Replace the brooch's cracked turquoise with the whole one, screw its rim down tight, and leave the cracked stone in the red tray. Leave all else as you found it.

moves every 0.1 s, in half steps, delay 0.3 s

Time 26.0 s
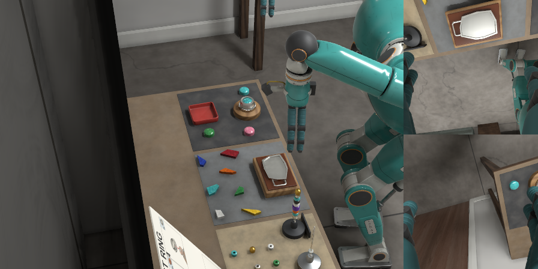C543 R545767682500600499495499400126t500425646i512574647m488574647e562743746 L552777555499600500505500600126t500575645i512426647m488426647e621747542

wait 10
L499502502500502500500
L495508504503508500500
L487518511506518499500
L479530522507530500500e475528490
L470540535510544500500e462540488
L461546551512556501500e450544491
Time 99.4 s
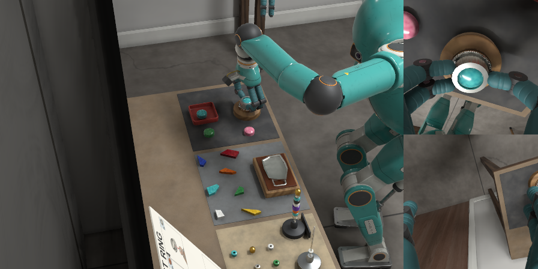C543 R545766682500600499495499400126t500425646i512574647m488574647e562744746 L528819624500600500459500591033t500526629i512476630m488476631e569762562

L500500500502610501500
L500500500502610501500
L500500500501610498500
L499500502501610498500e499500502
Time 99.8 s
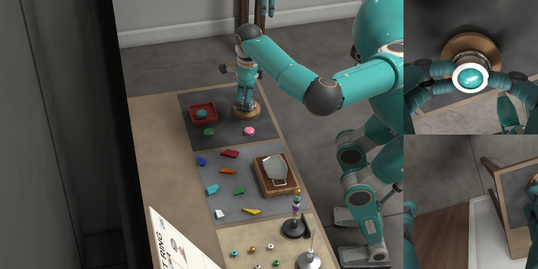C543 R544767682500600499495499400126t500425646i512574647m488574647e562744746 L529819624500600500538500592033t500526629i512476630m488476630e569763562

Re503492502 L499500502503606500500
L499500502503588500500
L499500502501566498500
L499500502500548500500
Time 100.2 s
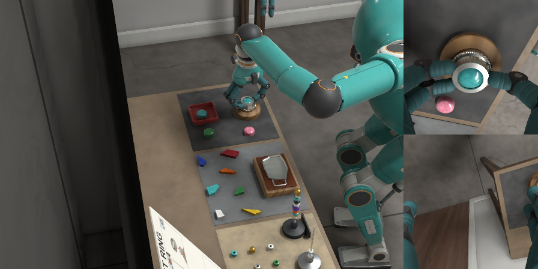C543 R545767682500600499495499400126t500425646i512574647m488574647e562744746 L529819624500600500593500536033t500526629i512476630m488476630e569764562

L499500502500534500500
L500500503501520498500
hold
hold
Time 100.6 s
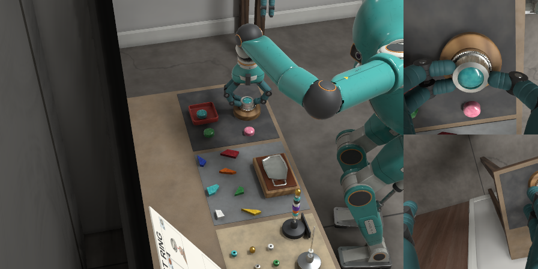C543 R545767682500600499495499400126t500425646i512574647m488574647e562743746 L528819624499600500600501492033t500526629i512476630m488477630e569765562

L501500506500502500500t500488494i500510496m500509495
Lt500496498i500504499m500503499
L501500506500504500500t500501500i500499500m500499500
L501498506t500502500i500498500m500498500
L500488503t500503500i500496500m500496500
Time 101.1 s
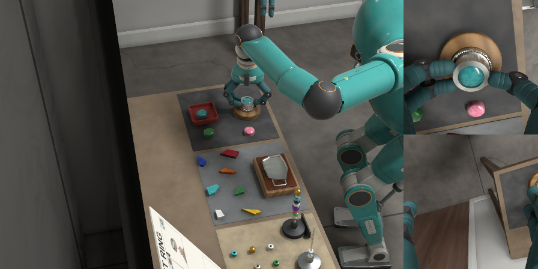C543 R545767682500600499495499400126t500425646i512574647m488574647e562743746 L528819624500600500599500487033t500526629i512476630m488477630e569765562

L499476502t500504501i500496500m500496500
L500458500t500509504i500490505m500488505
L502444501t500507505i500492506m500490506
L507424500m500493504
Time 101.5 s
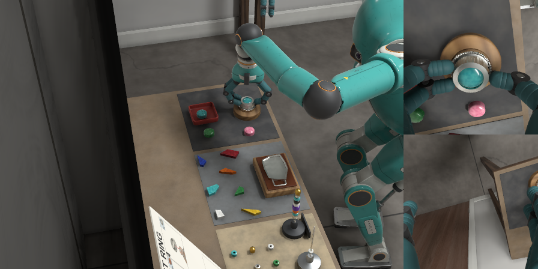C543 R544767682500600499495499400126t500425646i512574647m488574647e562743746 L528818624500600500599500485038t500529629i512474630m488475631e569765562

L513410502
L516410504i500499500
L516422504
L513438502498498499500
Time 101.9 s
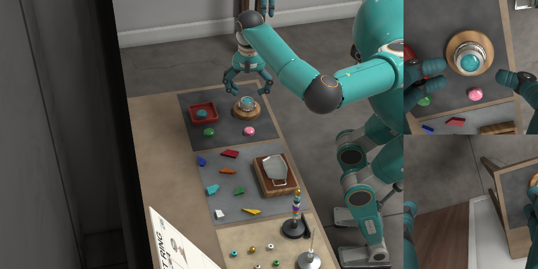C543 R544767682500600499495499400126t500425646i512574647m488574647e562743746 L529806625500600500599500485055t500537634i512465636m488464636e569761563

L510456503
L506476502
hold
hold
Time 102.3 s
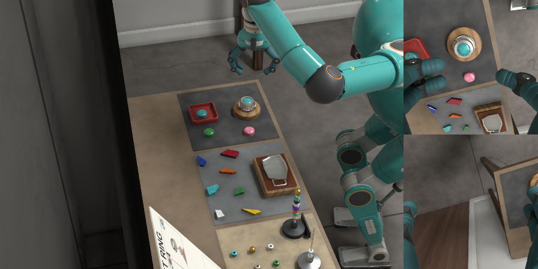C543 R545766682500600499495499400126t500425646i512574647m488574647e562743746 L533789625500600500599500486056t500537635i512464636m488464636e570755565

hold
hold
hold
hold
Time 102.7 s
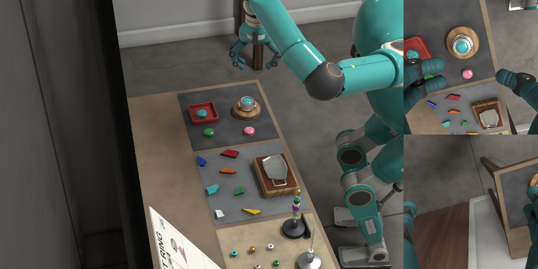C543 R545767682500600499495499400126t500425646i512574647m488574647e562743746 L533786625500600500599500486056t500537634i512464636m488464636e570754566

hold
hold
hold
hold
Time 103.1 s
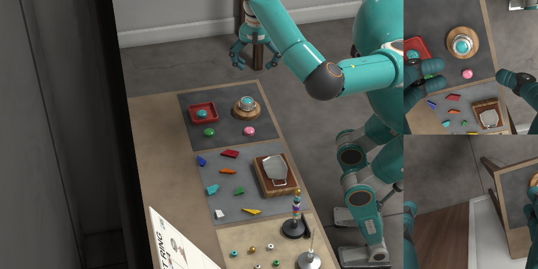C543 R545767682500600499495499400126t500425646i512574647m488574647e562743746 L533786625500600500599500486056t500537634i512464636m488464636e569754566

hold
hold
hold
hold
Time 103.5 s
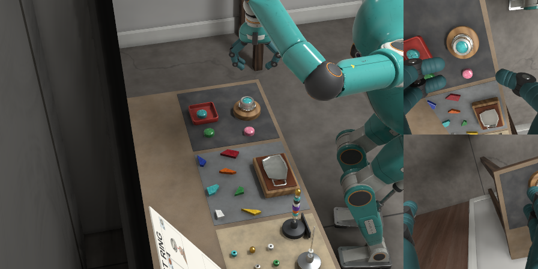C543 R545767682500600499495499400126t500425646i512574647m488574647e562743746 L533786625500600500599500486056t500537634i512464636m488464636e569754566

done
